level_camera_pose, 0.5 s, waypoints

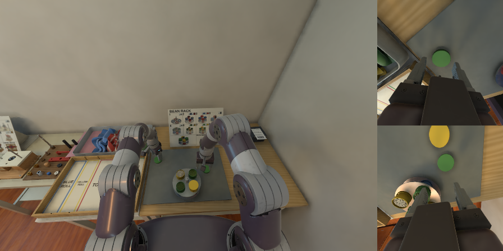R 91 741 414, -1 100 0, 100 1 -5, 67. L -223 801 532, 0 100 0, 74 0 -67, 67. Base. Camera 864, 0 69 72, 100 0 0
R523685353499600500600501495067 L444700383500600500574500433067 B500500500

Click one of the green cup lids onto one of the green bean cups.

R530699364499600500581500442067
